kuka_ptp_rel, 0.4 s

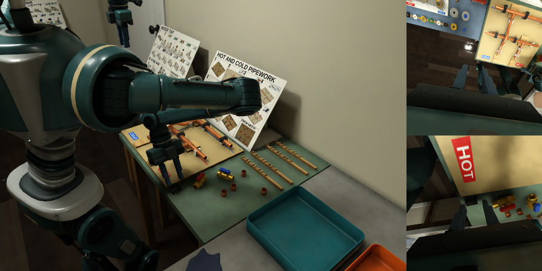R joints 77 40 -125 132 65 -90 29, 213 -232 43, -14 -41 -90, 94 -33 0, 37. L joints 131 34 -117 99 -58 84 32, 444 151 363, 0 0 -100, -40 -92 0, 30. Torso joints 469. Base. Camera -301 -658 683, 70 43 -58, 53 -85 1

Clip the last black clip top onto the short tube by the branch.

R: PTP_REL {A1 -1.29, A2 0.30, A3 -1.14, A4 0.41, A5 -2.06, A6 0.40, A7 1.02}
